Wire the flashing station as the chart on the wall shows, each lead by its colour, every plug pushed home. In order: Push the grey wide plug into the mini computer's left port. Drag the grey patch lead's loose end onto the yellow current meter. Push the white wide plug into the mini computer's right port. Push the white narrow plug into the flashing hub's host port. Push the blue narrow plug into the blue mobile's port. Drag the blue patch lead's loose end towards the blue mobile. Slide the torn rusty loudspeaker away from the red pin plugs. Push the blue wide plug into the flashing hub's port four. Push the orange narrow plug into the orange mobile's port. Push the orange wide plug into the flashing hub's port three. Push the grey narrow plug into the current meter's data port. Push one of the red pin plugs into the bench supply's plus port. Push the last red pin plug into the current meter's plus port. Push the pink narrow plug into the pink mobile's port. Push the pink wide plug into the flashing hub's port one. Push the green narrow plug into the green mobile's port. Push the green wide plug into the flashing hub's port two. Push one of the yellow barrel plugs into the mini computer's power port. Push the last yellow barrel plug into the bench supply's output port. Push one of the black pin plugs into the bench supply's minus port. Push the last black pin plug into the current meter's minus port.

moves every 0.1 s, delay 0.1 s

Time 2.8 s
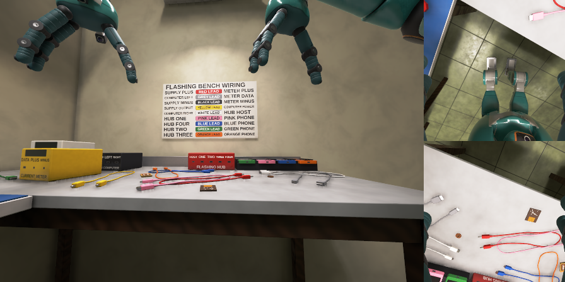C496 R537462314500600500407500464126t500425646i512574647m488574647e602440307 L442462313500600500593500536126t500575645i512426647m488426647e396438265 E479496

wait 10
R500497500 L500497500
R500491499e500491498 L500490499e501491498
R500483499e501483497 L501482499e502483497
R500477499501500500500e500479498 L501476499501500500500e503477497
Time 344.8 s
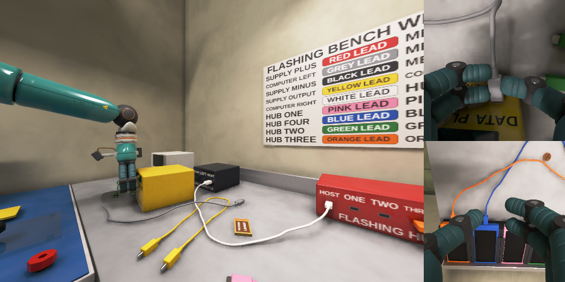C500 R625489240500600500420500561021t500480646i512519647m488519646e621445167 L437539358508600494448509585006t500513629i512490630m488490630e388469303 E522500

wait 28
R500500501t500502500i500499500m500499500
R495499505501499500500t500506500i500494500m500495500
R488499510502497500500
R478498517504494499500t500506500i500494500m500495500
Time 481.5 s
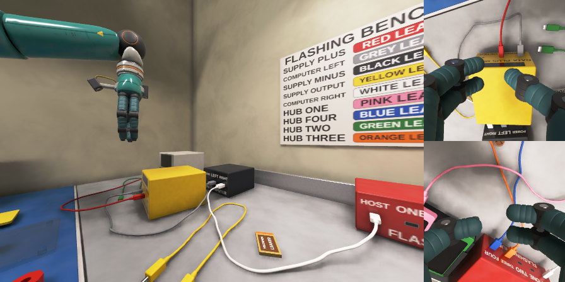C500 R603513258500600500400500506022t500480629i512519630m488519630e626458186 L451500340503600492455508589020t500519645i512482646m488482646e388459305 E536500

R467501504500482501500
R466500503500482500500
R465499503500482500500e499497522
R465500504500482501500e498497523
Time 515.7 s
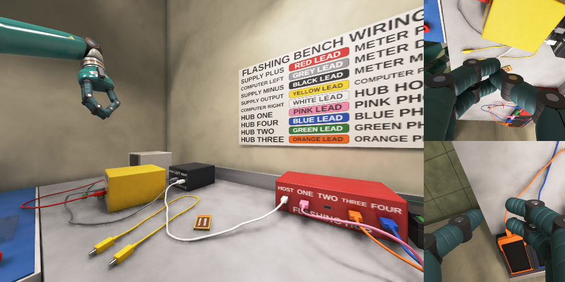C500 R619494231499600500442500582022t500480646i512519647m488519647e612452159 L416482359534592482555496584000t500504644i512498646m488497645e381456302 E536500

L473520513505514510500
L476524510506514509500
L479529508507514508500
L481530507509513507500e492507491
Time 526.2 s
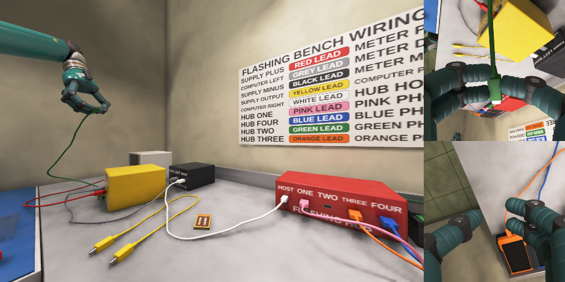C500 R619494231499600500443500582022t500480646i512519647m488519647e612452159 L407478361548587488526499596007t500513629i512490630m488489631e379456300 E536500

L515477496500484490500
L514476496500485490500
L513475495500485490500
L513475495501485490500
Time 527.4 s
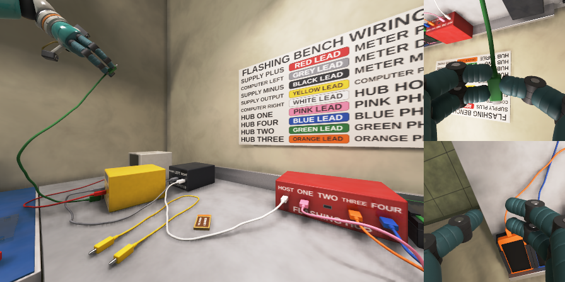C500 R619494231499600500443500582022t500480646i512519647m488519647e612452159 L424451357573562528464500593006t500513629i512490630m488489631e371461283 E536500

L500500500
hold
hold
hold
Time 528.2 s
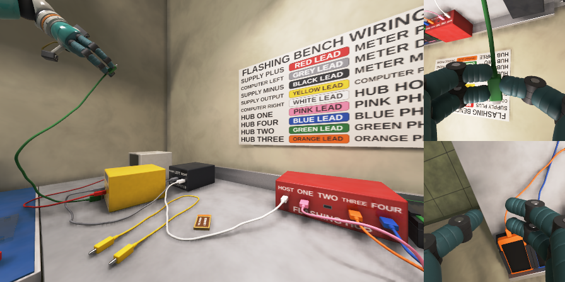C500 R619494231499600500443500582022t500480646i512519647m488519647e612452159 L424451357574562528464500593006t500513629i512490630m488489631e371461283 E536500

L491491503503492498500
L486485503504489496500
L482481504505486494500
L481478504506483493500
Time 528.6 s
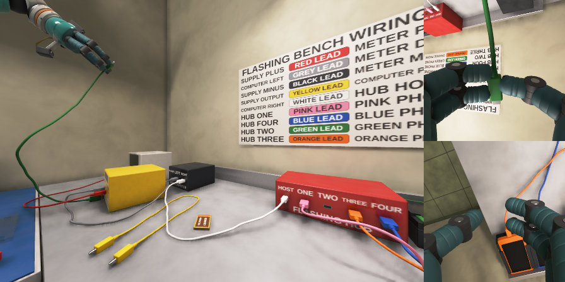C500 R619494231499600500443500582022t500480646i512519647m488519647e612452159 L420447358572558538455498589006t500513629i512490630m488489631e370461280 E536500

L480477502506483494500e496504485
L480478502506484494500e497509492
L481479503506484493500e498513498
L481479503505484493500e499514502
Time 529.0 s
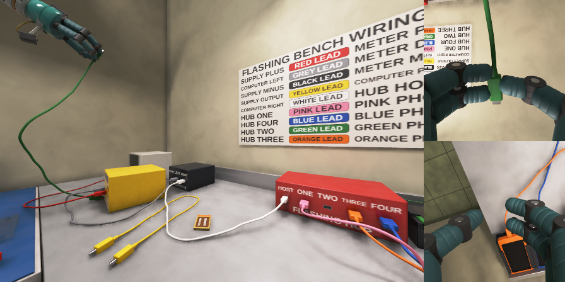C500 R619494231499600500443500582022t500480646i512519647m488519647e612452159 L411437360565547560434497575006t500513629i512490630m488489631e368464274 E536500

L482478503505484494500e500513506
L482478503506484494500e501511509
L482478504506485494500e501509510
L486478504505488496500e502504512
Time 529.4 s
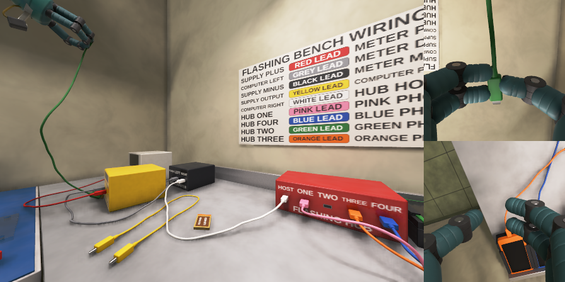C500 R619494231499600500442500582022t500480646i512519647m488519647e612452159 L403427362553536577418499557006t500513629i512490630m488489631e368469276 E536500

L490479504505491497500e502498510
L493479504505493497500
L495478503505495498500
L495479502505495499500
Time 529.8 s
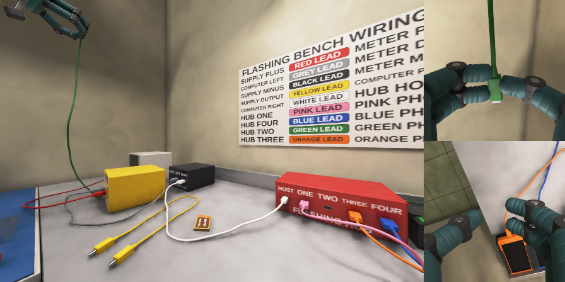C500 R619495231499600499443500582022t500480646i512519647m488519647e612452159 L397418364542526587410500544006t500513629i512490630m488489631e369469280 E536500

L494478501505495498500
L495479502505495498500
L496479502505494498500
L496480502505494498500e503494507
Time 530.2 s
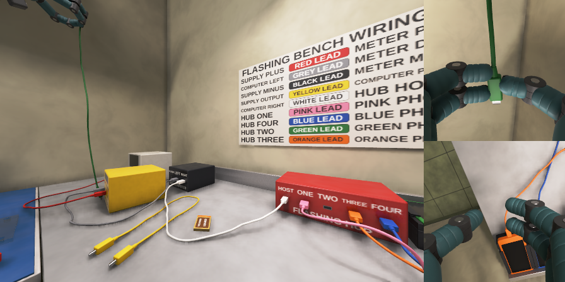C500 R619495231499600499442500582022t500480646i512519647m488519647e612452159 L395408365536519591407499537006t500513629i512490630m488489631e370466282 E536500

L497479501505495498500
L499479500504496498500
L501479500504497499500
L503480499503498499500
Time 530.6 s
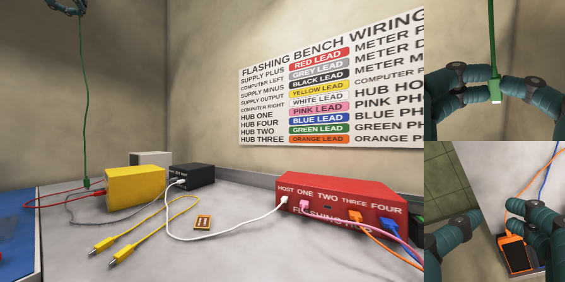C500 R619494231499600500442500582022t500480646i512519647m488519647e612452159 L394398366530512595405500530006t500513629i512490630m488489631e371462285 E536500

L504479499503498499500
L504478498502498499500
L504478498502498499500
L503478498503498500500
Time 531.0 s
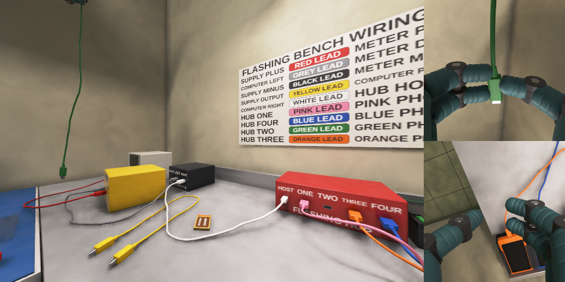C500 R619494231499600500443500582022t500480646i512519647m488519647e612452159 L395389365527508596404500527006t500513629i512490630m488489631e374456289 E536500

L502480498502498500500
L501483498502498500500
L501487499
hold
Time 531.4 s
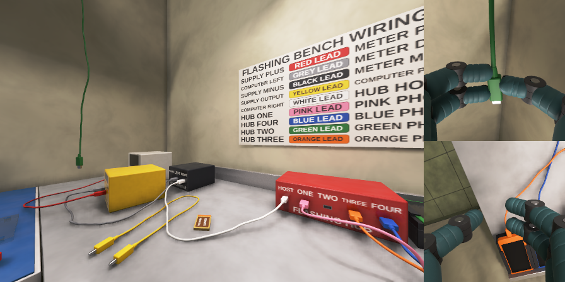C500 R619494231499600499443500582022t500480646i512519647m488519647e612452159 L396380364524505597403500524006t500513629i512490630m488489631e378451294 E536500

L500498500
hold
hold
hold
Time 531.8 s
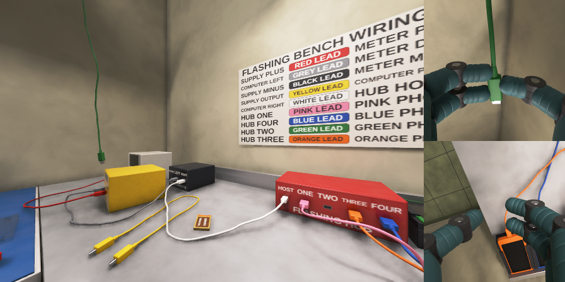C500 R619494231499600499443500582022t500480646i512519647m488519647e612452159 L396378364524504597403499524006t500513629i512490630m488489631e379450295 E536500

hold
hold
hold
hold
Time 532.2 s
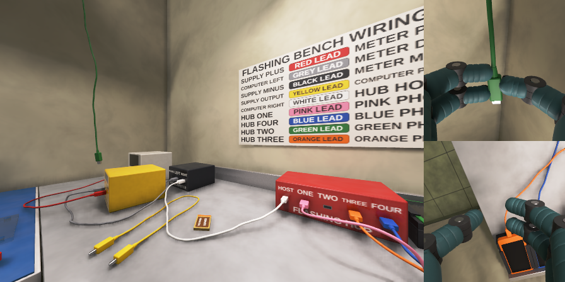C500 R619494231499600500443500582022t500480646i512519647m488519647e612452159 L396378364524504597403499524006t500513629i512490630m488489631e379450295 E536500

hold
hold
hold
hold
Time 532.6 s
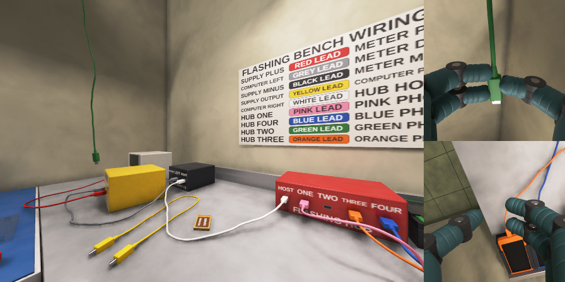C500 R619494231499600500443500582022t500480646i512519647m488519647e612452159 L396378364524504597403499524006t500513629i512490630m488489631e379450295 E536500

hold
hold
hold
hold
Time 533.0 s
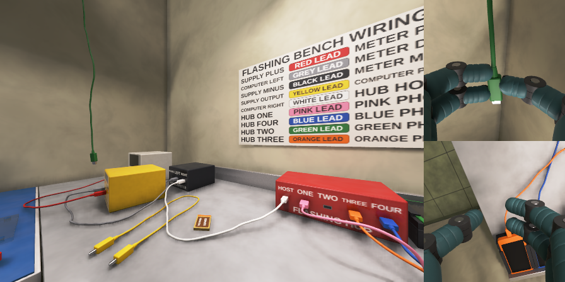C500 R619494231499600500443500582022t500480646i512519647m488519647e612452159 L396378364524504597403499524006t500513629i512490630m488489631e379450295 E536500

hold
hold
hold
hold
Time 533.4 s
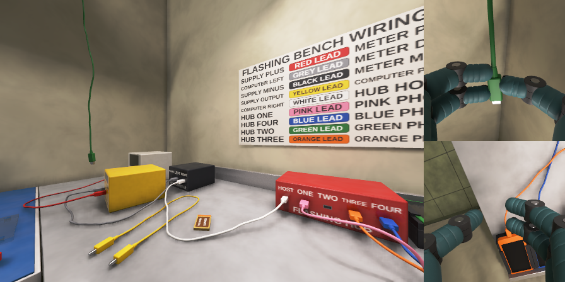C500 R619494231499600500443500582022t500480646i512519647m488519647e612452159 L396378364524504597403499524006t500513629i512490630m488489631e379450295 E536500

hold
hold
hold
hold
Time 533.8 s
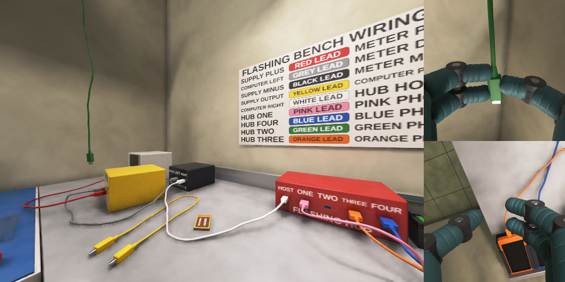C500 R619494231499600500443500582022t500480646i512519647m488519647e612452159 L396378364524504597403499524006t500513629i512490630m488489631e379450295 E536500

hold
hold
hold
hold
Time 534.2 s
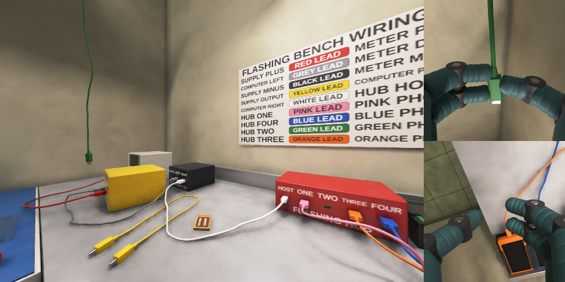C500 R619494231499600500443500582022t500480646i512519647m488519647e612452159 L396378364524504597403499524006t500513629i512490630m488489631e379450295 E536500

hold
hold
hold
hold
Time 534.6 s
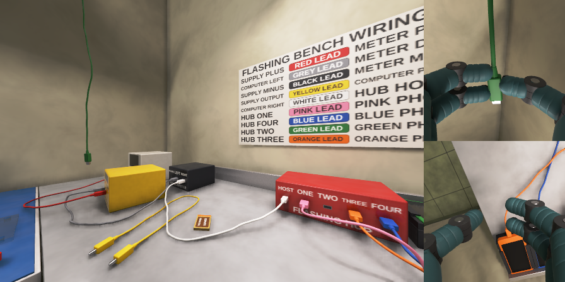C500 R619494231499600500443500582022t500480646i512519647m488519647e612452159 L396378364524504597403499524006t500513629i512490630m488489631e379450295 E536500

hold
hold
hold
L505500495500502499500
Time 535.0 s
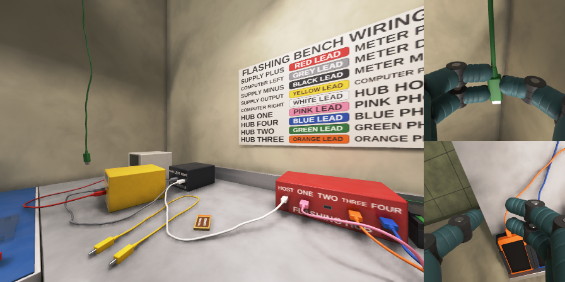C500 R619494231499600500443500582022t500480646i512519647m488519647e612452159 L396378364524504597403499524006t500513629i512490630m488489631e379450295 E536500

L512499490500504499500
L518498484500506500500
L524497479500508500500
L527497477500509500500
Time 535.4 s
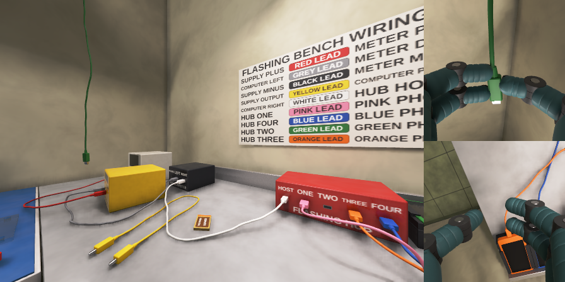C500 R619494231499600499443500582022t500480646i512519647m488519647e612452159 L401378360529504596404500529006t500513629i512490630m488489631e379450295 E536500

L527499478500509500500
L527499478500508500500
L526499477500508500500e505497508
L527499478500509500500
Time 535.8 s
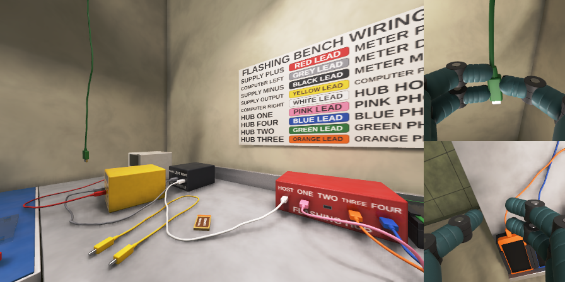C500 R619494231499600499443500582022t500480646i512519647m488519647e612452159 L413377350541504591409500541006t500513629i512490630m488489631e379449296 E536500

L527498478500509500500
L527499480500509501500e502495499
L526498480500509500500e499495493
L525498478500509500500
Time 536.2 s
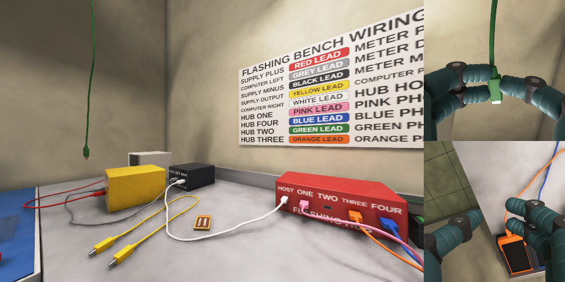C500 R619495231499600499442500582022t500480646i512519647m488519647e612452159 L426377339554504584416500554006t500513629i512490630m488489631e381447297 E536500

L526499477500509500500
L526502478500509500500
L525505478500509500500
L525507478500508500500
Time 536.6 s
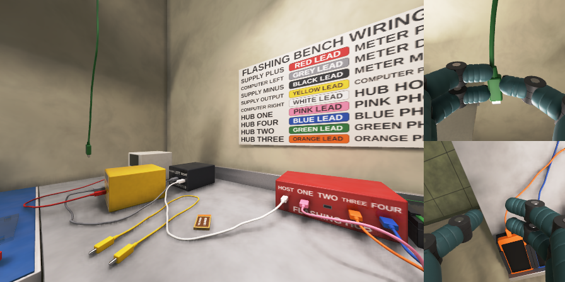C500 R619494231499600500443500582022t500480646i512519647m488519647e612452159 L438377329564504577423500564006t500513629i512490630m488489631e381446297 E536500

L526508478500508500500
L526509477500509500500
L526510477500508500500
L526510478500508500500
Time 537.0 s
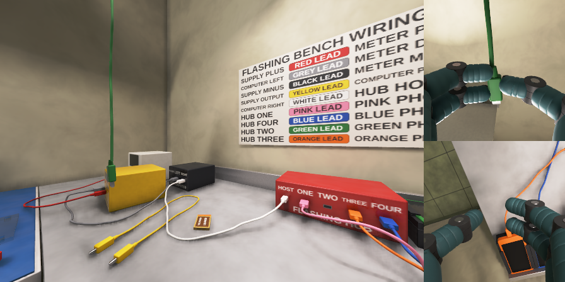C500 R619494231499600500443500582022t500480646i512519647m488519647e612452159 L448380320572504569431500572006t500513629i512490630m488489631e382446299 E536500

L525510478500508500500
L524509477500509500500
L525509476500509500500
L526509477500508500500
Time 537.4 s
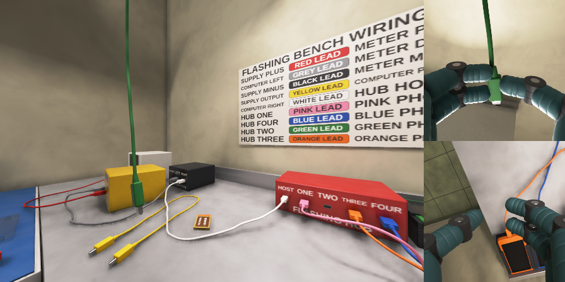C500 R619494231499600499443500582022t500480646i512519647m488519647e612452159 L459384309580504560440500580006t500513629i512490630m488489631e383446300 E536500

L526509477500508500500
L526509477500509500500
L525509478500508500500
L520507483500506500500
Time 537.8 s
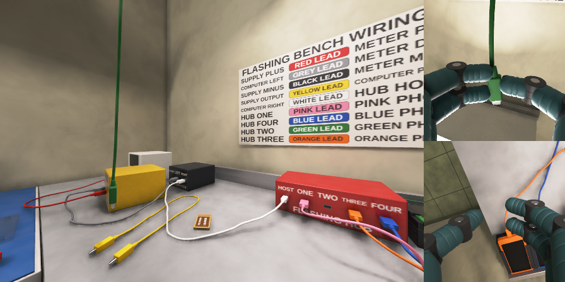C500 R619494231499600499443500582022t500480646i512519647m488519647e612452159 L472389298587504549451500587006t500513629i512490630m488489631e382444296 E536500

L514504489500505500500
L507502494
hold
L500500500500501500500
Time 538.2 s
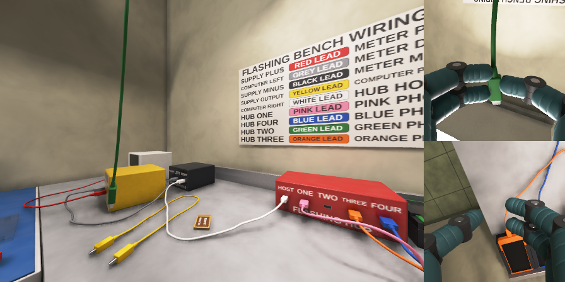C500 R619494231499600499443500582022t500480646i512519647m488519647e612452159 L478391293589504544456500590006t500513629i512491630m488489631e381443294 E536500

hold
hold
hold
hold
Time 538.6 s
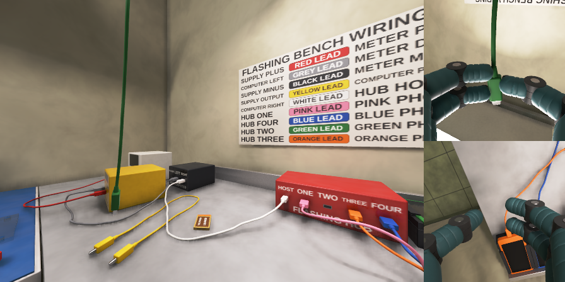C500 R619494231499600499443500582022t500480646i512519647m488519647e612452159 L478391293590504544456500590006t500513629i512491630m488489631e382443295 E536500

hold
hold
hold
hold
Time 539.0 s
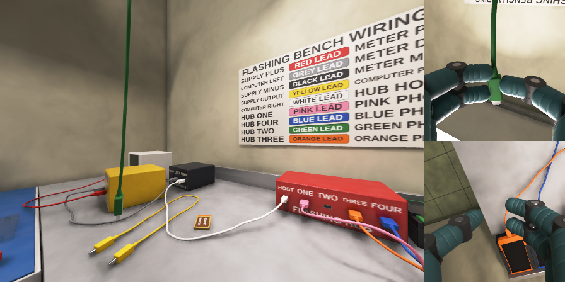C500 R619494231499600500443500582022t500480646i512519647m488519647e612452159 L478391293590504544456500590006t500513629i512491630m488489631e382443295 E536500

hold
hold
hold
hold
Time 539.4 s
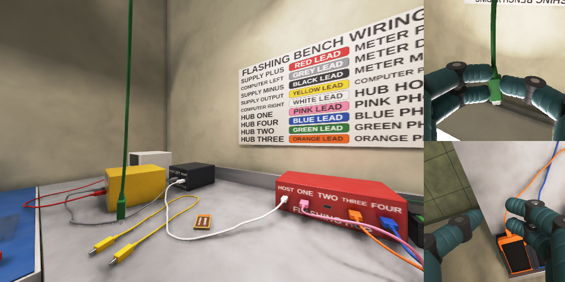C500 R619494231499600500443500582022t500480646i512519647m488519647e612452159 L478391293590504544456500590006t500513629i512491630m488489631e382443295 E536500

hold
hold
hold
hold
